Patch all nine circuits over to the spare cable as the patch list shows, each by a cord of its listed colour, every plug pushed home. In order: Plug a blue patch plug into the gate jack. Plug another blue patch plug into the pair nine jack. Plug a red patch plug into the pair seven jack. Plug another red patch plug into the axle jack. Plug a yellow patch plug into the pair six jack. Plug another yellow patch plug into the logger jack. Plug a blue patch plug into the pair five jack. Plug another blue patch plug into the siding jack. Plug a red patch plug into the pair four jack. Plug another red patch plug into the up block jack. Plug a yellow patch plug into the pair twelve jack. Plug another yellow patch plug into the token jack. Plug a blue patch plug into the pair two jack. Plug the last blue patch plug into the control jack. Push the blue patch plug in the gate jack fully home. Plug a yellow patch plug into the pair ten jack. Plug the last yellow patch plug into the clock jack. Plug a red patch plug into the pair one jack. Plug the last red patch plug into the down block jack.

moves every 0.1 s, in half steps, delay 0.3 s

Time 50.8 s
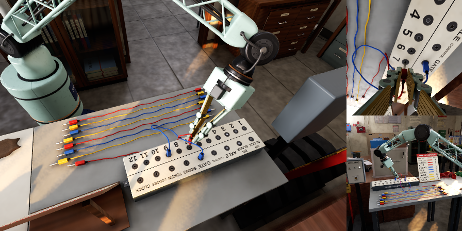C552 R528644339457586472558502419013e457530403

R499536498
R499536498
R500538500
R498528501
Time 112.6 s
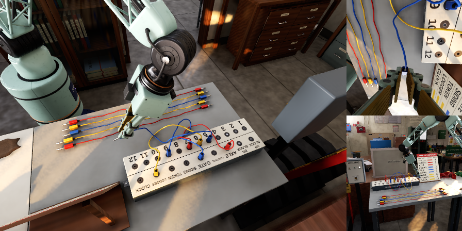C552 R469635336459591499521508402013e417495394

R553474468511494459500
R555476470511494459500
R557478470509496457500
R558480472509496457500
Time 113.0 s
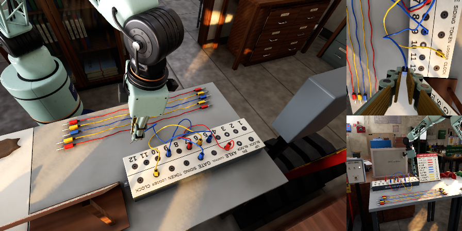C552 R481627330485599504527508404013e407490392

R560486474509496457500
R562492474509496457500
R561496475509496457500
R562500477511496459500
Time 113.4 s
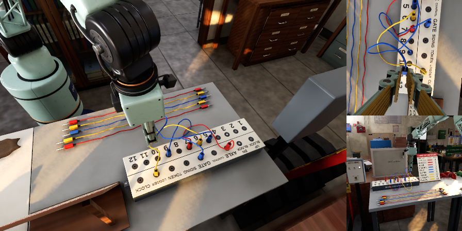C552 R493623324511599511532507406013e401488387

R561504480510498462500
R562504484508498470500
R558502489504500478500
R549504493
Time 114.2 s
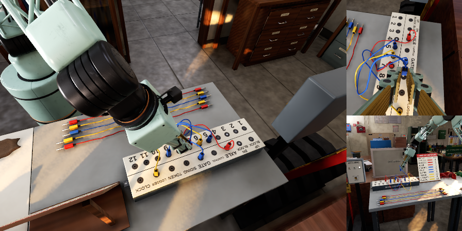C552 R515622318543588520537503407013e402494377

hold
hold
hold
hold
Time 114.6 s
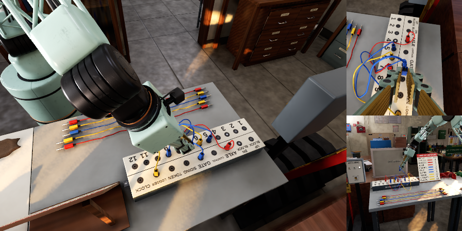C552 R516622318544587521538503407013e402494377

hold
R501514502501500497500
R500528500501500494500
R499546498503500493500
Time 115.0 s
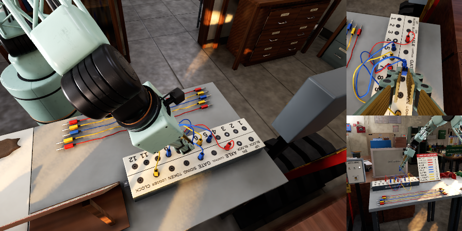C552 R516622318544587521538503407013e402494377

R498552497503500493500
R499558498
R500556500
R500544500499502498500
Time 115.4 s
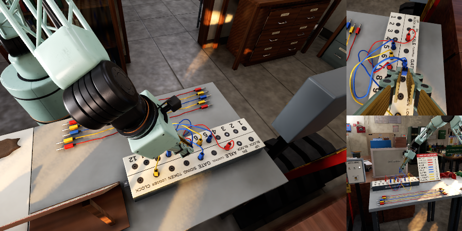C552 R516631318547585522538503408013e404497374

R498534501
R498526501
R500524500
R500522500
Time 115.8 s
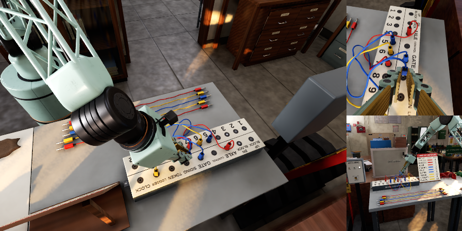C552 R516640318549584522538502407013e406501370

R501524497
R500530500
R500534500
R500536500
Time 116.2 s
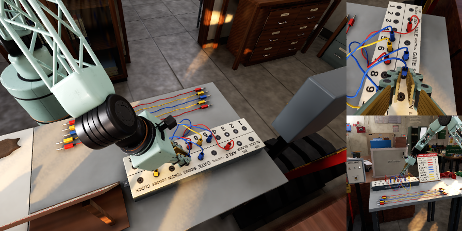C552 R516645318549584522537502407013e407503369

R500536500499500503500
R502528499
R501518502
R501510502
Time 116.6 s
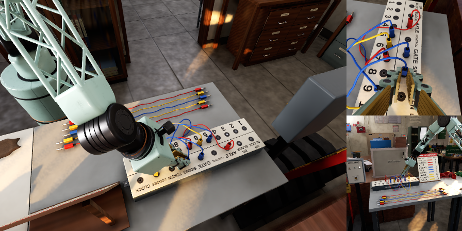C552 R516650318550584522538502407013e409505367

R501502502
R501500502
hold
hold
R500500500500500500514
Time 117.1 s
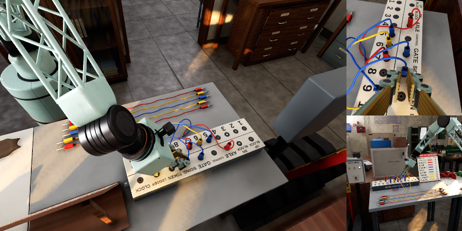C552 R516650318549584522537502407013e409505367

R500500500500500500506
hold
hold
R498494497
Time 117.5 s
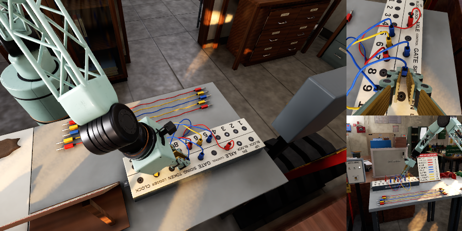C552 R516650318549585522537502407014e409505367

R491484494
R483470492
R475456493
R466442492
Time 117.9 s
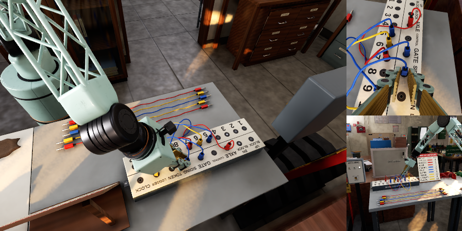C552 R516650318549585522537502407019e408504368

R456426489
R450422501
R445426526503498498500
R462448558504498495500
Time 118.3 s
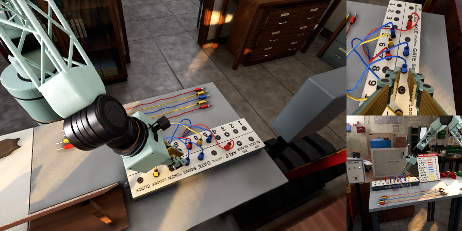C552 R510639316549585521537502407019e401497371

R490474582506498491500
R523498601508498490500
R538510605508498490500
R550514604507498488500
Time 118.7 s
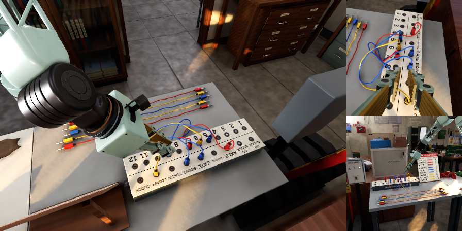C552 R500626323552582522537501407019e391487380

R555516598507498488500
R557520594507498488500
R555524591507498485500
R555530588507500485500
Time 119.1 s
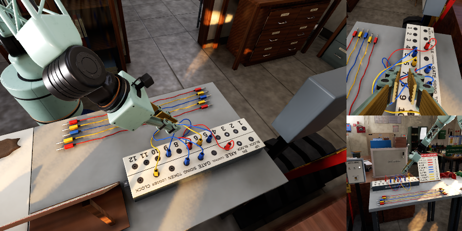C552 R509628344558577525537502407019e395485388

R559534586507500485500
R560538587507498485500
R559546586507498485500
R557554582507500485500
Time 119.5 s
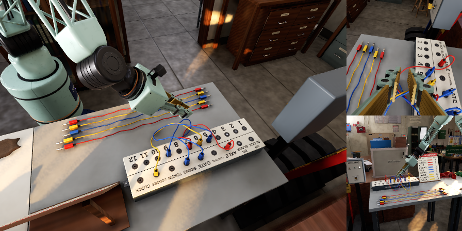C552 R520633363565571528538502407019e403487392

R554560582507500485500
R548566574505500487500
R541566564505500489500
R533560552503500493500
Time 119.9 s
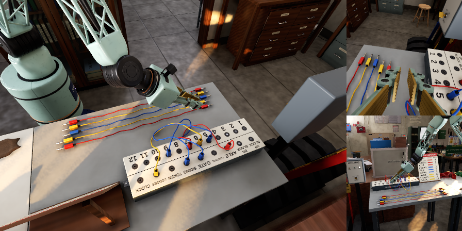C552 R532642381571564531538502408019e416494394

R527552542501500494500
R520540532
R514526520
R508516512
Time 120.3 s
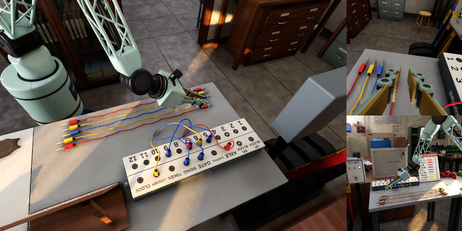C552 R540655393574559532538502408019e429504395

hold
hold
hold
R500510500
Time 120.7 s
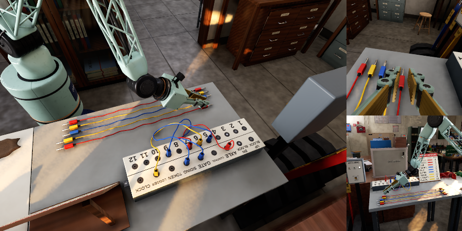C552 R543660397575558532538502408019e433507396

R500520500
R502528499
R500528500
R500524500
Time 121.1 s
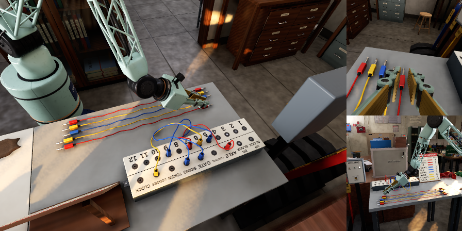C552 R543662397575558532538502408019e434508395

R498518501
hold
R500504500
hold
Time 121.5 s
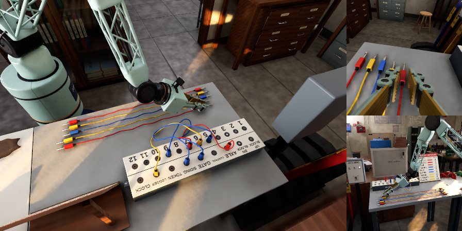C552 R543667397575558532539502408019e437512394

R500500500501500502481
R500500500
hold
hold
hold
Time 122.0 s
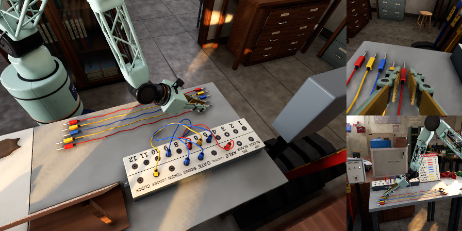C552 R543668398575558533538503408019e437512394

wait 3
R500486500
R499470498
R499450498497498502500
R502440499493496507500
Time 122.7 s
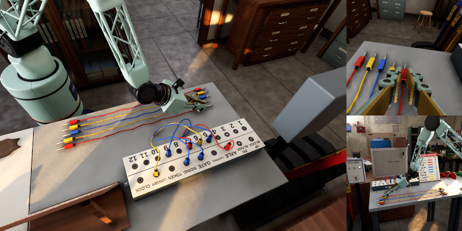C552 R543668397575558533538503408013e437511394

R504440499488494518500
R508448494483492524500
R510458490481492525500
R509464489481492522500
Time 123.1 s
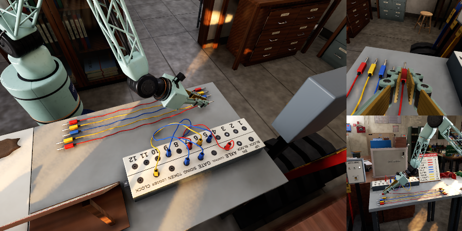C552 R543657397572561532540501408013e429502399

R509468489482494520500
R510472490485494517500
R512474489485496517500
R511478488485496517500
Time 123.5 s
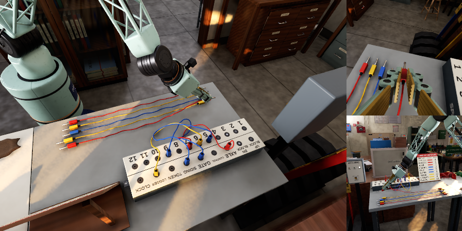C552 R545649396559576528546497411013e424495407

R511478488485494517500
R512478489485494517500
R512478489484494519500
R515476487482492520500
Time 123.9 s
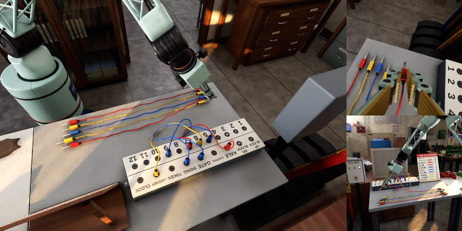C552 R547643393548585522550494414013e424494411

R518474483480492524500
R518472480478492527500
R519470478477490530500
R520472476475490531500
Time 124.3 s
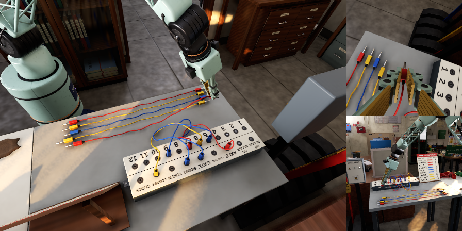C552 R551638390535593514556492418013e427495414

R520476476474490530500
R520476479474490530500
R519478478474490530500
R519482478474490530500
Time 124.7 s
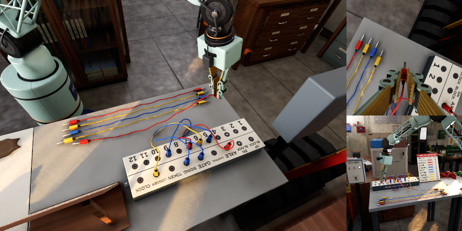C552 R555632386514599501563492423013e437503418

R519486475473490531500
R519488475473488531500
R519490475474488533500
R518492473475490531500
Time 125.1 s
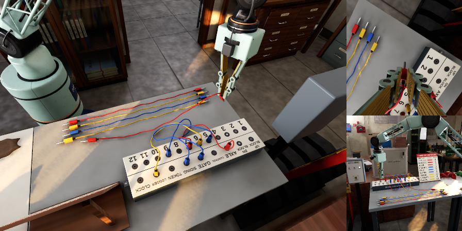C552 R559626380495599485570493429013e450515421

R518496473475490531500
R515500473476490529500
R514504474479492526500
R510506472481492522500
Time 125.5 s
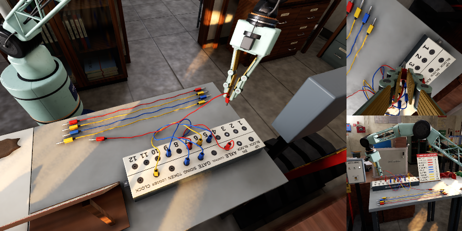C552 R563624375478592468576497436013e465534424

R507512471
R502512474493498507500
R501510484
hold
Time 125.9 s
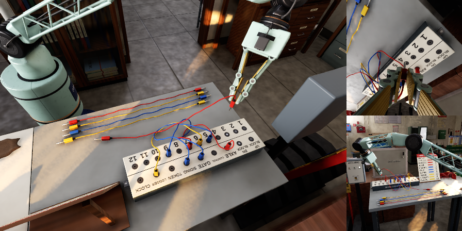C552 R566624368466583456580501440013e475551425

R498502501
hold
hold
R497502488
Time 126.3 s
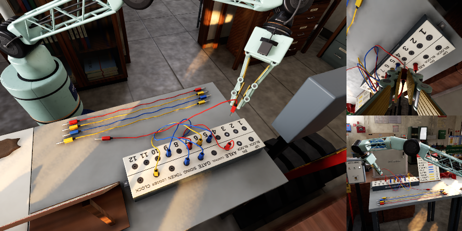C552 R567625366465582454580501440013e476554425

R492504471
R487510456
R485518450
R485534450
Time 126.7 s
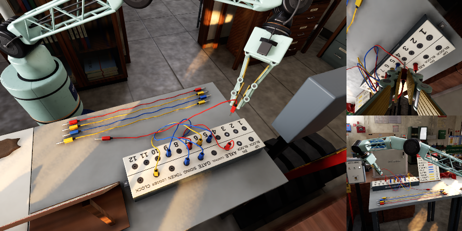C552 R566625364465581454580501441013e475553423

R488552455
R494562473
R500562490
R500548500
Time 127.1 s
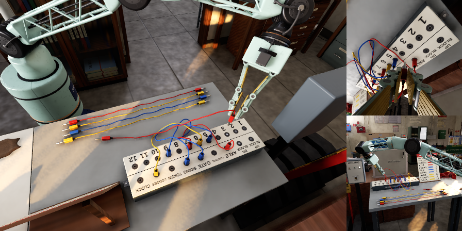C552 R563631354464582455580502440013e474553417

R498538501
R488518503
R480508506
R475500510
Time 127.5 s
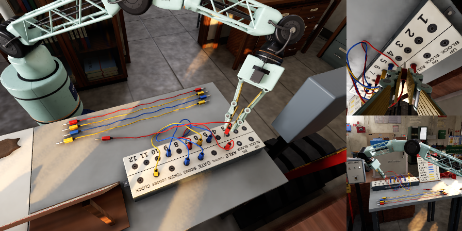C552 R562643351464581454580502440013e475555417

R478500510
R486500507
R495498503
hold
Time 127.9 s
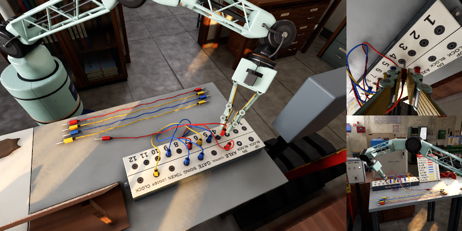C552 R558645352465581453581501441013e471547418

hold
R500500500
R500500500498500501500
R500504500
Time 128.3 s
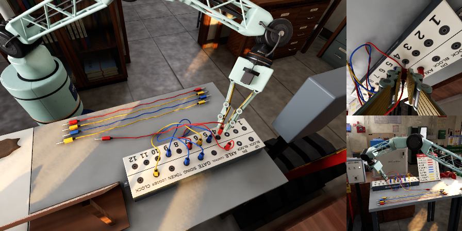C552 R557644353465582454580501440013e471547417

R501510502
R501516502
R501524502
R498532501
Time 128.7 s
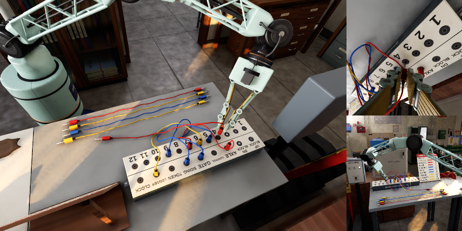C552 R557645353464581454580501440013e471547418

R498532501
R498536501
R498538501
R500532500
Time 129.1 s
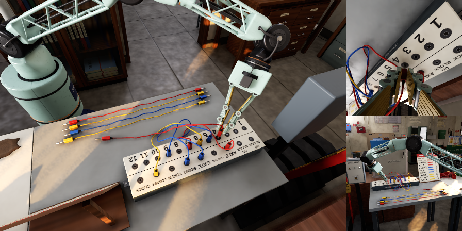C552 R557649353465581453580501441013e472549418

hold
R499512498
R499504498
R499502498
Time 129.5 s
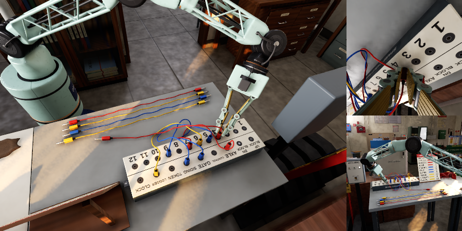C552 R557652353464580452580501440013e473551418

hold
hold
R500502500500500500515
R501502502500500500506
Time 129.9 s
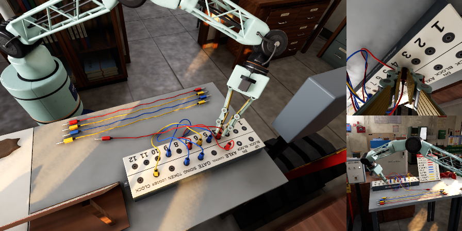C552 R557652353464581454580501440013e473550417

hold
hold
R502494503
R505486511
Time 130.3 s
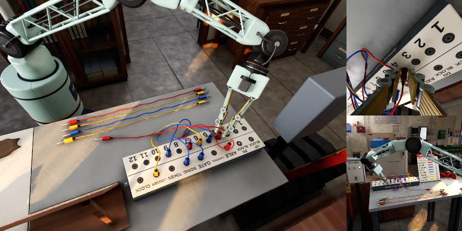C552 R557653353464581453580501440019e473550418

R507470522
R507454532
R492442542501502502500
R467434551499506503500
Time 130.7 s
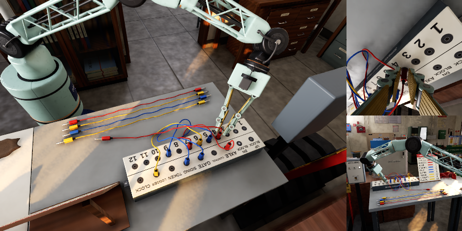C552 R558650355465581454580501441019e473550419

R440438546497514507500
R412452538493522512500
R396476518494528516500
R384488504492532517500
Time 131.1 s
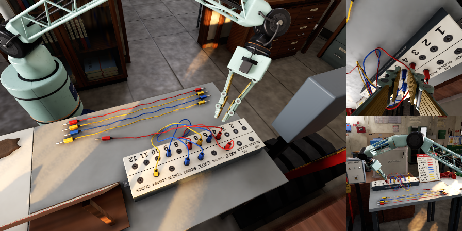C552 R552637365462580454578501437019e468539425

R382498491495534518500
R383506488495534518500
R384512483494534519500
R383516481494532519500
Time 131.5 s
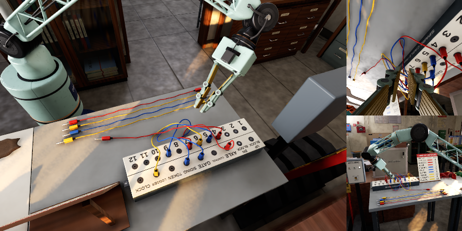C552 R529634367447574458564503423019e462529424

R385522477495532518500
R387524476494532516500
R390532474494532516500
R389536476494532516500
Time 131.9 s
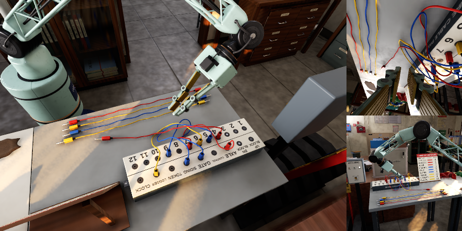C552 R505637363432566468546504411019e458526417

R394544480494532516500
R398552485494530516500
R406560487493526515500
R413562487496522512500
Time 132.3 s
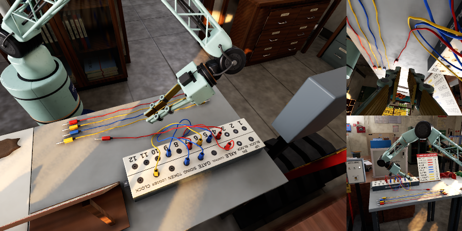C552 R482644358420557480526503403019e455526407

R426558490498516508500
R439550493498510504500
R454538497
R469528497
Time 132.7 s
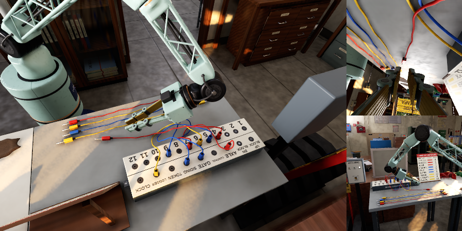C552 R464657355413549491511501401019e456532398

R481516501502500499500
hold
hold
hold
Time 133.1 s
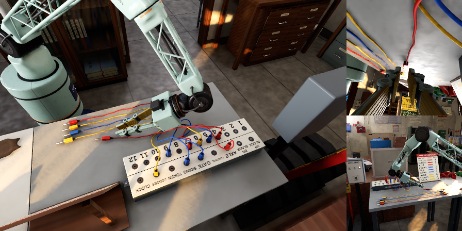C552 R456663355413548492509500400019e455533396

R489504495
R477508494500502500500
R463512492500504500500
R457514491500504500500
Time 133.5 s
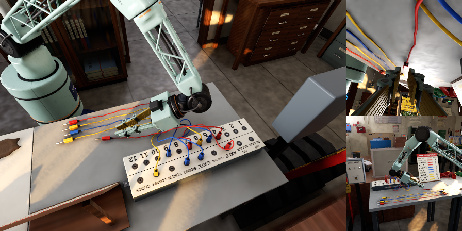C552 R455663354413549492509500400019e455532395

R458520492502504499500
R467524494501504497500
R478522496
R486518497
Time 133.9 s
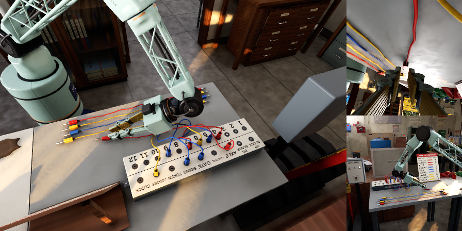C552 R447667353413549495506501400019e452531391

hold
R498504501
hold
R500500500500500500481
